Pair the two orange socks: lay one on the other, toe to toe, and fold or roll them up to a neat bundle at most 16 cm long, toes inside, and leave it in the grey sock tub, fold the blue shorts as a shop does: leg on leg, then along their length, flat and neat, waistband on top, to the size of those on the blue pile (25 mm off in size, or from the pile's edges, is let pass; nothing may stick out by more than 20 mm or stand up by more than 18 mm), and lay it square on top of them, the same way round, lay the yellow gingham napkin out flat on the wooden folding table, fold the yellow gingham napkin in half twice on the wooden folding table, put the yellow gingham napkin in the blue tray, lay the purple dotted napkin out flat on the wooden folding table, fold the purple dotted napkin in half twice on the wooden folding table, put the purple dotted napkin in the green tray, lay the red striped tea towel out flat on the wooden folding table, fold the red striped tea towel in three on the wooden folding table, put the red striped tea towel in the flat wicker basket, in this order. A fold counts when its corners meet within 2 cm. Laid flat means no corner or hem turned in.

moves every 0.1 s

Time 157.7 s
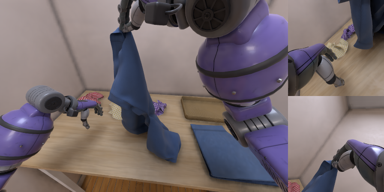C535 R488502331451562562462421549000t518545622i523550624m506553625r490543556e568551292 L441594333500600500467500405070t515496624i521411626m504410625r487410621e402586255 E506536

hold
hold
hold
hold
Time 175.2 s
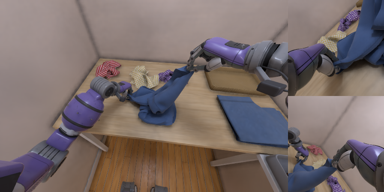C551 R540552322470587540448450569000t518545622i523551624m506553625r490543556e614564244 L476618343503600507458508410000t517456622i524443625m507445624r490457556e423594259 E506552

R500497500 L498484498501500499500
R501497500 L499484498502500499500
R501495500 L498481497503501499500
R501493500501500501500 L496477496503502498500
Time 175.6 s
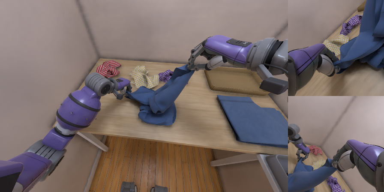C551 R541550322470587540448450569000t518545622i523551624m506553625r490543556e614563245 L476610342505599510457511410000t517456622i524443625m507445624r490457556e421593260 E506552

R501491501 L494474496504503497500
R502490501502500501500 L493471495505503497500m499508496
R502490501502500501500 L493469495505503497500
R502490501502500501500 L493469495505503497500
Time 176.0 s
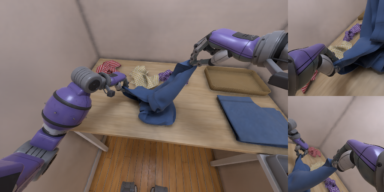C551 R541546322468585542449448568000t518545622i523551624m506553625r490543556e614562246 L473598340510598517454519413000t518456622i524443625m506446624r490457556e416590260 E506552

R503490501502501501500 L493469496506504497500
R503490501 L493469495506504496500
R502489501502500501500 L493470495505504496500
R502489501 L493470495505503496500
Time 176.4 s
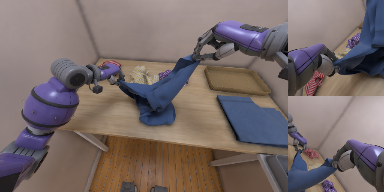C551 R542541323468584544450445567000t518545622i523551624m506553625r490543556e615560247 L471585338516596524451529418000t518456622i524443625m506446624r490457556e411587259 E506552

R502490501501500502500 L492470496506503497500e493494501
R502490501502500502500 L493469496506504497500
R502490502 L493469496505504496500
R502490502502500501500 L493469496505503496500
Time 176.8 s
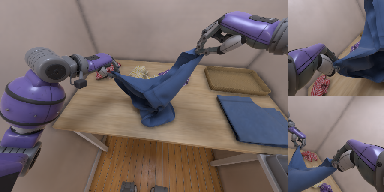C551 R543537323466582546451442566000t518545622i523551624m506553625r490543556e615559248 L468571337522592531448538423000t518456622i524443625m506446624r490457556e407584260 E506552

R502491501502500501500 L493469496505503496500
R502490501502500501500 L492469497505504496500
R502490501502500502500 L491469498505504496500
R502491501 L491469499505504496500
